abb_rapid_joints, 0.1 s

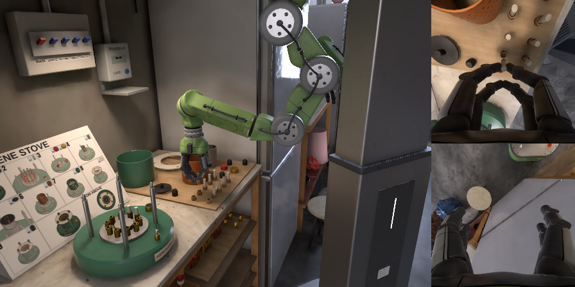R joints 14 -20 84 53 107 163 2, 465 -296 226, 0 0 -100, 0 100 0, 126, tips 18 -74 147, 18 74 147, -18 74 147, -18 -74 147. L joints 49 -38 52 94 127 138 129, 260 406 88, 0 0 -100, -63 -77 0, 3, tips 18 10 145, 18 -9 145, -18 -5 146, -18 5 146. Torso joints 759. Base. Camera -660 726 542, 87 -37 -33, -41 -91 -4
T_ROB_R: MoveAbsJ [14.3,-19.9,84.4,53.2,106.8,162.8,2.5], vmax, fine, tool0;
T_ROB_R: g_MoveTo 126.1;
T_ROB_R: Set_thumb [18.4,-73.8,146.7];
T_ROB_R: Set_index [18.4,73.6,146.7];
T_ROB_R: Set_middle [-18.4,73.6,146.7];
T_ROB_R: Set_ring [-18.4,-73.7,146.7];
T_ROB_L: MoveAbsJ [49.3,-37.8,52.0,94.0,127.4,138.1,128.8], vmax, fine, tool0;
T_ROB_L: g_MoveTo 3.2;
T_ROB_L: Set_thumb [18.5,10.3,145.5];
T_ROB_L: Set_index [18.4,-9.0,145.4];
T_ROB_L: Set_middle [-18.4,-4.7,145.8];
T_ROB_L: Set_ring [-18.4,4.8,145.8];
Set_torso [759.4];
Set_base [0.0,0.0,0.0];

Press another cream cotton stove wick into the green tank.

T_ROB_L: MoveAbsJ [54.0,-40.2,60.9,91.1,121.4,145.9,118.2], vmax, fine, tool0;
T_ROB_L: g_MoveTo 0.0;
T_ROB_L: Set_thumb [18.5,-11.3,133.8];
T_ROB_L: Set_index [18.4,22.1,126.3];
T_ROB_L: Set_middle [-18.4,28.1,123.8];
T_ROB_L: Set_ring [-18.4,-28.1,123.8];
Set_base [0.0,0.2,0.0];
